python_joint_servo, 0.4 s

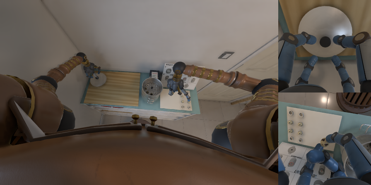R joints 59 73 -116 122 68 -92 16, 453 -264 284, -18 -17 -97, 57 79 -25, 96, tips 0 -141 158, 17 1 179, 0 -26 113, -20 1 180. L joints 64 60 -100 60 68 -68 48, 668 586 123, 0 0 -100, -70 -71 0, 64, tips 0 42 179, 41 0 179, 0 -41 179, -41 0 179. Torso joints 650. Base. Camera 96 7 1050, 39 4 -92, 10 -100 0
right.servo_j([1.027, 1.271, -2.020, 2.137, 1.183, -1.600, 0.278])
right.gripper.move(0.096)
right.move_thumb(0.000, -0.141, 0.158)
right.move_index(0.017, 0.001, 0.179)
right.move_middle(0.000, -0.026, 0.113)
right.move_ring(-0.020, 0.001, 0.180)
left.servo_j([1.116, 1.051, -1.743, 1.047, 1.179, -1.181, 0.844])
left.gripper.move(0.064)
left.move_thumb(0.000, 0.042, 0.179)
left.move_index(0.041, 0.000, 0.179)
left.move_middle(0.000, -0.041, 0.179)
left.move_ring(-0.041, 0.000, 0.179)
torso.move(0.650)
base.move(0.000, 0.000, 0.000)

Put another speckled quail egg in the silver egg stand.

right.servo_j([0.808, 1.185, -1.933, 2.048, 1.198, -1.654, 0.397])
right.gripper.move(0.095)
right.move_index(0.005, 0.001, 0.173)
right.move_ring(-0.010, 0.001, 0.175)
left.servo_j([1.117, 1.051, -1.744, 1.048, 1.179, -1.181, 0.844])
left.move_index(0.042, 0.000, 0.179)
left.move_ring(-0.042, 0.000, 0.179)
